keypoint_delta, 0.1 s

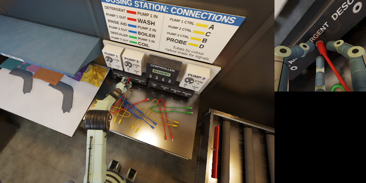R -106 937 623, 40 33 86, 12 91 -40, 27, tips 0 -21 146, 19 11 147, -19 11 146. Base. Camera 1909, -2 88 48, 100 2 0

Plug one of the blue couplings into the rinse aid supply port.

R499490497495503503497510496t500499501i501500499m500500500 B500500500
